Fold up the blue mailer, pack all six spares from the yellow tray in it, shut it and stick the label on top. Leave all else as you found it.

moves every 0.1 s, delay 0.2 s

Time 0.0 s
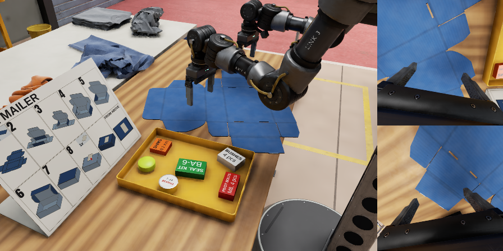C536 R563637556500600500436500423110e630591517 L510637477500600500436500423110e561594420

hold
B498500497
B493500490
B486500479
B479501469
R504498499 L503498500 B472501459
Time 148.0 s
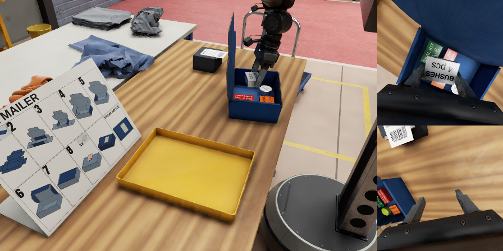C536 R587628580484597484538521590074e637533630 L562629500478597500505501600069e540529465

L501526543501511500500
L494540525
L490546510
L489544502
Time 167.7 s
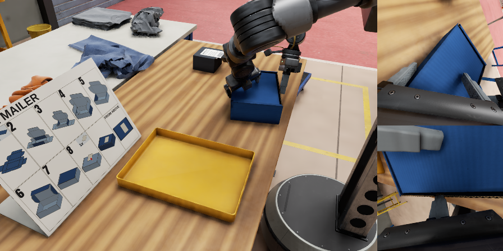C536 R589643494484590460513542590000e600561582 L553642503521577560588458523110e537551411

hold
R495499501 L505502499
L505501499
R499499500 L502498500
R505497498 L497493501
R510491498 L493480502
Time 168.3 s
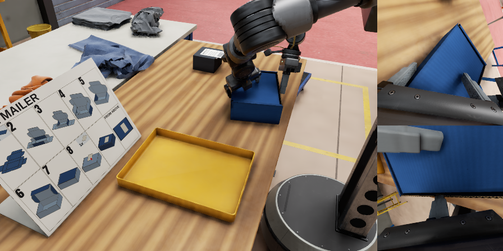C536 R589643494484590460513542590000e600561582 L553642503521577560588458523110e537551411

R515484499 L489465501
R515477512e497481511 L493453495
R513475523 L497450489
R508482521 L499465491
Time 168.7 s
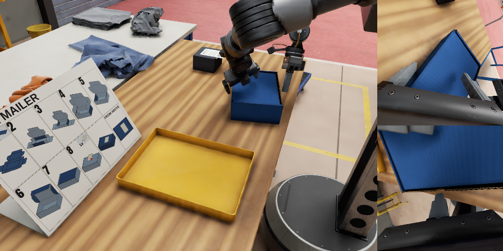C536 R592640493483590460513542590000e599560582 L551635504522577560588457522110e535547410

L500485496
R501499502 L500498500
L499500500
hold
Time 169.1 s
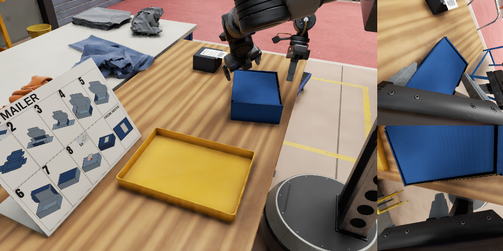C536 R596633500482590460513542590000e600553588 L550622501522577560588457522110e535537404

R500497508498503501540 L501501494497494499460
R499490524494509503500 L501502483492484497460e501494491
R494485544489516505500 L502504470487473494460e502490486
R488482559485522506500 L503506461483465492460e503491485
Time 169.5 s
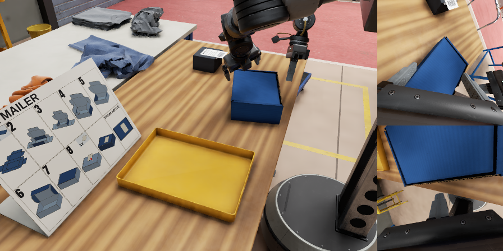C536 R595632501482590460514543589000e600553589 L550622500521578559587457525107e535537404

R480485567481527507500 L503507453480460491460e503491488
R472491567479531509500 L503507451479459491460e500489494
R463499565477533510500 L503507453480461492460e497488502
R454504564476536511500 L502506458483466493460e497488508
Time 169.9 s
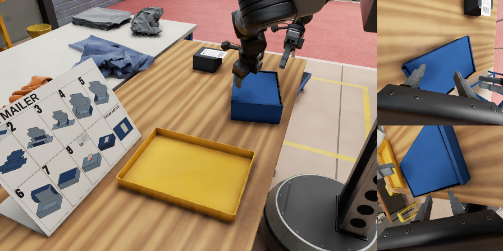C536 R590626524460577451536563569040e636558622 L551624483504589545556461573070e536533397

R449507563476536512500 L501504471488476495500
R448510563477536512500 L500502486493488497460
R449511561477536511500 L500502495497497499460
R451512557478534510500e507533481 L500501500499500500467
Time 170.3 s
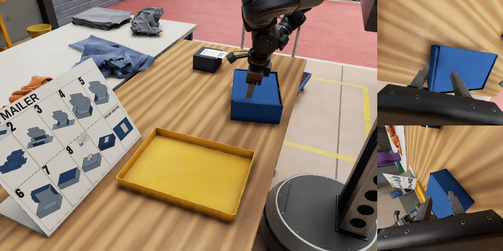C536 R572627548428554456548584525040e660568626 L552626469497596526518475595040e535529399

R457513545483526508500e495527481 L500500500
R463515531491515505500e486519483
R474513516e486511488
R486507506e491505494
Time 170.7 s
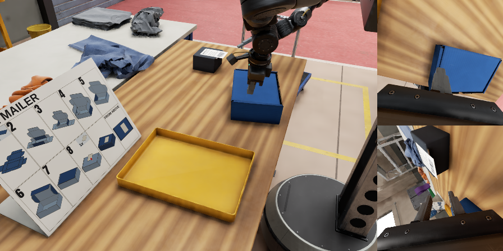C536 R554632569410536477540590484040e660578619 L552626468497597525517476596000e535529400

hold
R500500500
hold
R498501500
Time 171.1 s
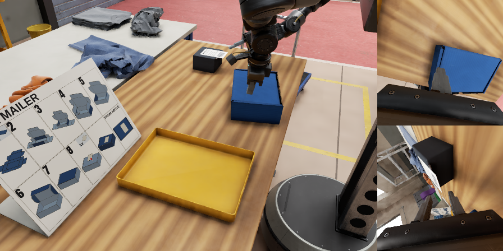C536 R549635572409535479539590482040e657579618 L552626468497597525517476596000e535529400

R489504504
R479507507
R477507509
R481506508
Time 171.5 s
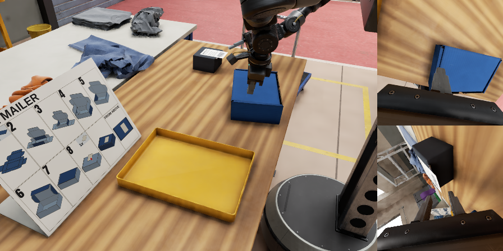C536 R546636573409535479538591482040e655580617 L552626468497597525517476596000e535529400

R489503506
hold
hold
hold
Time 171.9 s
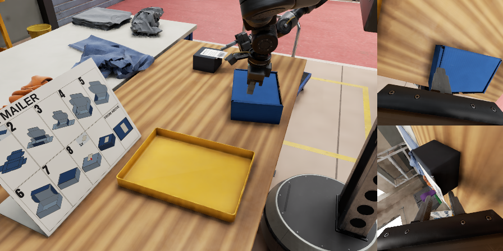C536 R540638575409535479539590482040e651580615 L552626468497597525517476596000e535529400

hold
R500500500500500500460
hold
hold
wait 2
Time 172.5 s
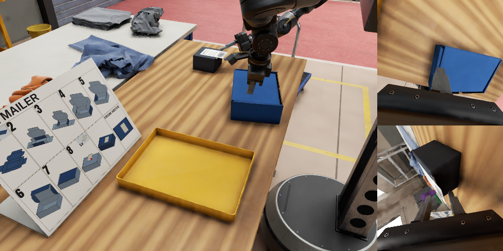C536 R540638575409535479539590482039e651580615 L552626468497597525517476596000e535529400

hold
hold
hold
R501505499
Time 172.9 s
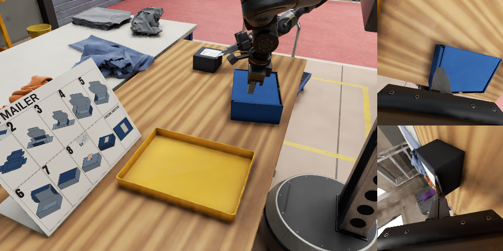C536 R539636575408533479537591483000e651580615 L552626468497597525517476595000e535529400

R502499499
R502490499
R503479499
R502470499e502482514
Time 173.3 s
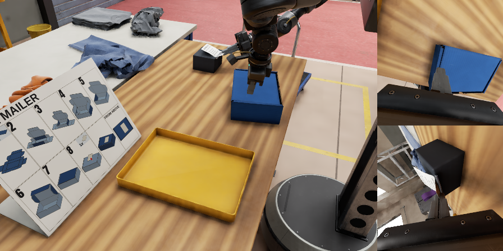C536 R540636575408534479538591483000e652579616 L552626468497597525517476596000e535529400

R505467497
R504463498
R504464498
R503469498
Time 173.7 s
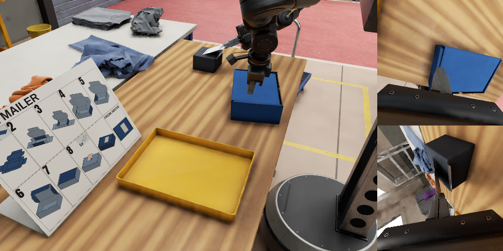C536 R541624575409535479539591482000e653572621 L552626468497597525517476596000e535529400

R501480498
hold
hold
R500500500 L500500500
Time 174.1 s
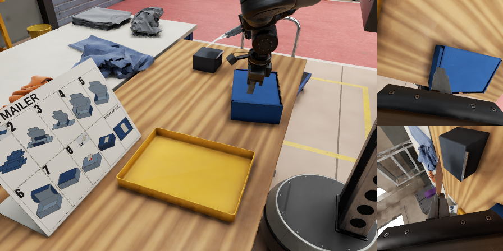C536 R542614574409535479539591482000e654568624 L552626468497597525517476596000e535529400

hold
R504500492500499501500
R509500478500498501500
R516500459500496500500
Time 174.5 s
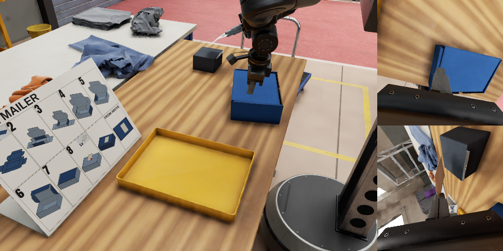C536 R542614574409535479539590482000e654568624 L552626468497597525517476596000e535529400

R520499444500495500500e494514489
R523498434500493500500
R523499431500493500500
R524499432500493500500
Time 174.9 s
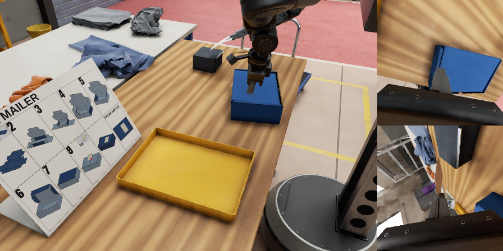C536 R547613560410534475539591484000e654572622 L552626469497597525517476596000e535529400

R526500434500494500500
R526499436499494500500e493530470
R526499435499493500500e492530466
R524498435500493500500e492531462
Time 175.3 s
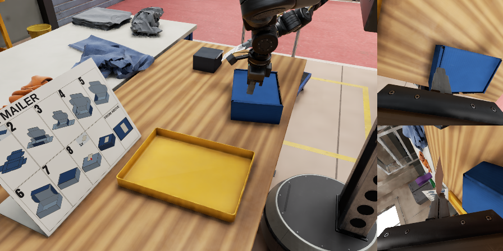C536 R556613534412535467540591488000e651582613 L552626468497597525517476596000e535529400

R524499434500494500500e495533456
R521505445500495500500
R515516463500496500500
R508519482
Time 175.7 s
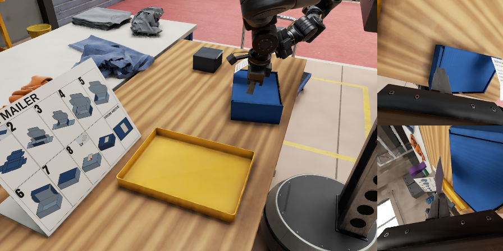C536 R566613508416535459542590491000e648595598 L552626468497597525517476596000e535529400

R503512494
hold
R500500500
hold
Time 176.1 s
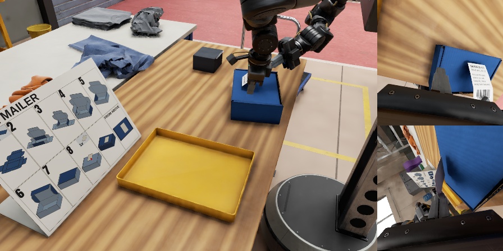C536 R570618498417535456542590493000e649601589 L552626468497597525517476596000e535529400

hold
hold
R500507502
R499513503
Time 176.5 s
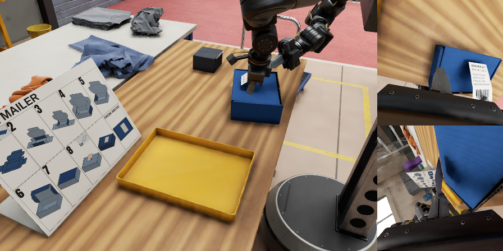C536 R570618497417535456542590493000e649601589 L552626468497597525517476596000e535529400

R500515503
R501513502 L500500502
R503513501 L500498514499500499500
R506513500 L501496529
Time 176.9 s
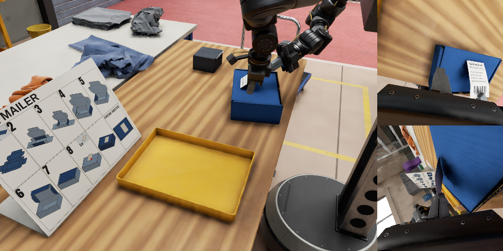C536 R570622498417535456542591493000e650601590 L552626468497597525517476596000e535529400

R508516500 L501493545498500498500
R509519501 L502493554498501497500
R508519500 L502495558498501496500
R506517499e504503498 L503502555497500497500e499500560
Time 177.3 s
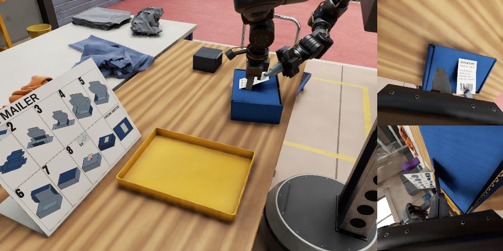C536 R572628498417535456542590493000e653602589 L552625478499597524517477596000e532528411

R503510499 L503516540498500498500e502509547
R501504499 L503528523
L502529507
L502522501
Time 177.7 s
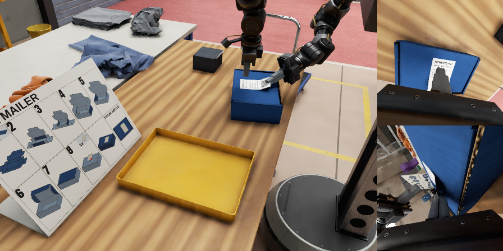C536 R574634498417534456542591492000e655604588 L553628500504598520517480596000e532531436

L502516499
L503513500
L503509499
L502503499
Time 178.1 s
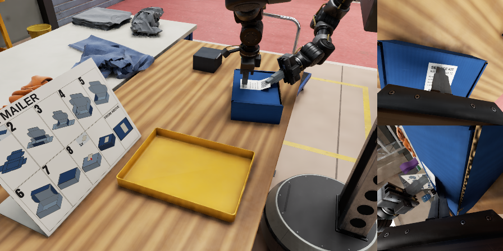C536 R574634498417535456542591493000e655604588 L554636501503598520517479596000e533536437

L504497499
L508491498
L517492497
L524497496
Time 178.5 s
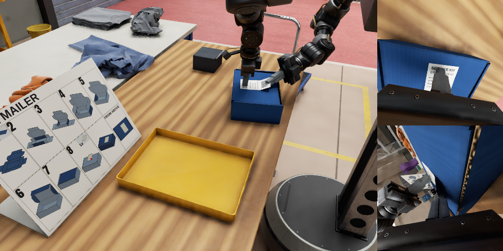C536 R575634498417535456542590493000e655604588 L554637501503598520517479596000e533537437

L522507496
L512511498
L504509499
L502503500
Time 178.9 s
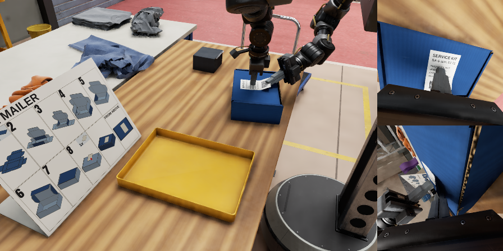C536 R575634498417535456542591493000e655604588 L562636500503598520517479596000e533539438

R500499500500500501500 L504497499
L506491499e499492503
L506491499e499492503
Le499495501
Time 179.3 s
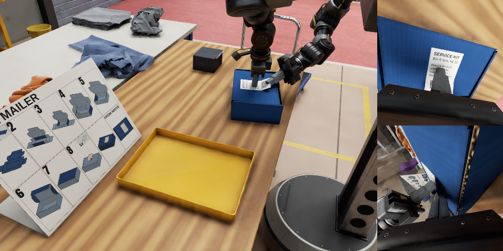C536 R575634498417535456542590493000e655604588 L563637499503598520517479596000e533539438

hold
hold
R500500500500500500514
R500499500500500500509 L500500500
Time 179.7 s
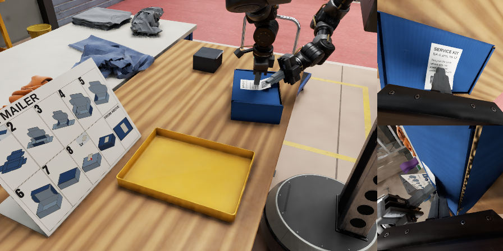C536 R575634498417534456541591493000e655604588 L565635499503598520517479596000e533537439

hold
hold
R501500500
R503499500
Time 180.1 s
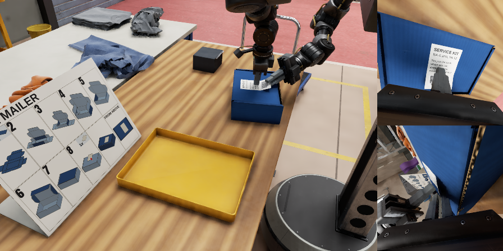C536 R575634498417534456542591493008e655604588 L564635499503598520517479596000e533537439

R507498499
R516496497
R524493496 L502499500
R532490495 L509498499
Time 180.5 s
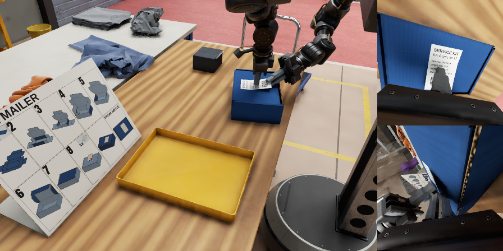C536 R576634498417534456542591493008e656604588 L564635499503598520517479596000e533537439

R535487497 L517497498
R531485509 L523500497
R523484523e518489523 L523504496
R516485529 L516510497
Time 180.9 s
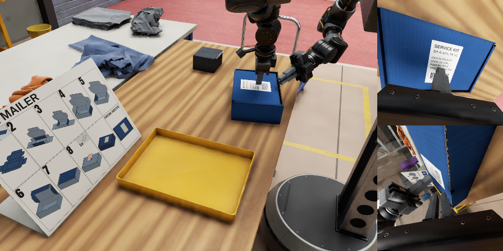C536 R587630496417535456542591493008e665606587 L567634499503598520517479596000e533538440

R511488526 L509512499
R506493515 L504509499
hold
L504495499
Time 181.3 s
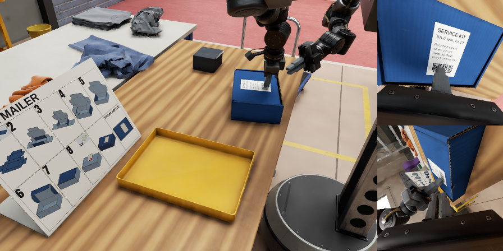C536 R595624506417535456542591493008e672602596 L574637498503598520517479596000e534542443

L506490498
L505490499
hold
hold
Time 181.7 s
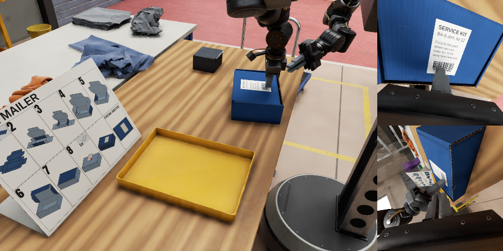C536 R595624507417534456542591493008e673601598 L576635497503598520517479596000e534540443

hold
R503496511500500500540 L500487501500500500540
R507492524500500500540 L500472501500500500540e497474505
R510487539500500500540 L500455502500500500540e496460505
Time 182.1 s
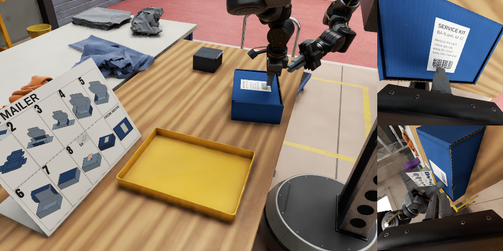C536 R595624507417534456542591493008e673601598 L576635497503598520517479596000e534540444

R513485546500500500530 L501448501500500500540e496453503
R512486543 L501451500500500500526e499455501
R509489533 L500462499e500463499
R504493518 L499478499
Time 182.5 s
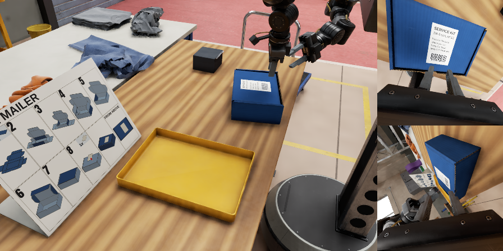C536 R599619520417535456542591493048e678591610 L576620498503598521517479596038e533527445

R501498506
hold
hold
hold
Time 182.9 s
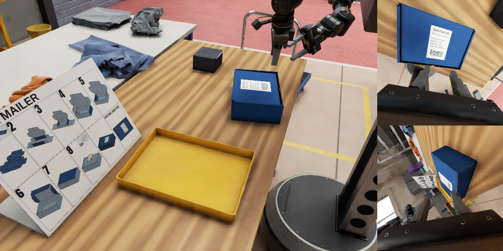C536 R601616529417535456542591493050e682583618 L576609498503598521517479596050e533517445

hold
hold
R500500500
hold
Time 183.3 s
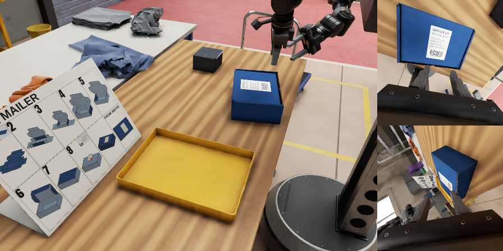C536 R601616529417535456542591493050e682583618 L576609498503598521517479596050e533517445

hold
hold
hold
hold
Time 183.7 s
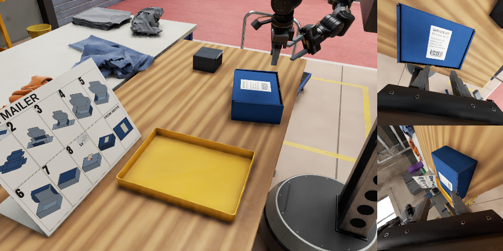C536 R601616529417535456542591493050e682583618 L576609498503598521517479596050e533517445

hold
hold
hold
hold
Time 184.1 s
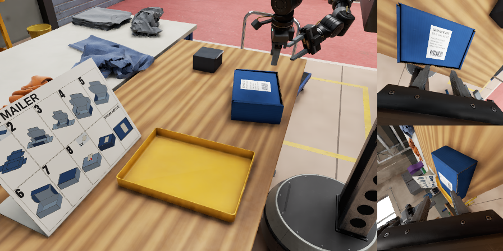C536 R601616529417535456542591493050e682583618 L576609498503598521517479596050e533517445

done
